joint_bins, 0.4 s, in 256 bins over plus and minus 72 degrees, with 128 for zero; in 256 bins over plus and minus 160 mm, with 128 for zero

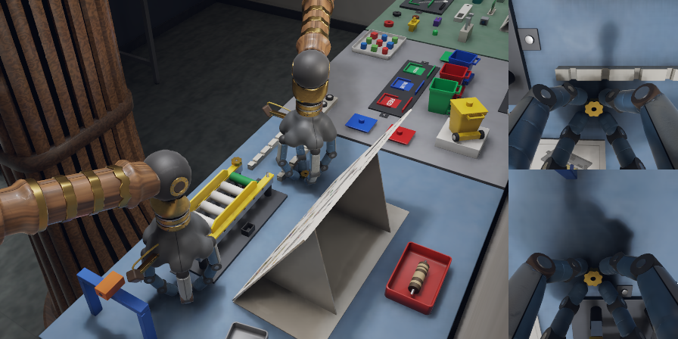R joints 61 65 -129 119 48 -73 -62, 443 -208 19, 0 0 -100, -71 70 0, 28, tips 0 -24 179, 25 0 179, 0 24 179, -25 0 179. L joints 63 61 -123 115 49 -76 21, 479 219 19, 0 0 -100, -71 70 0, 28, tips 0 24 179, 24 0 179, 0 -24 179, -24 0 179. Torso joints 483. Base. Camera 917 -655 827, -43 64 -63, 84 54 -3

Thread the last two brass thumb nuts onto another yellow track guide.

128 128 128 127 128 128 128 8 128 135 128 123 128 128 128 123 128 133 128 128 128 128 128 127 128 128 128 8 128 126 128 122 128 128 128 130 128 134 128 128 128 128 128 128
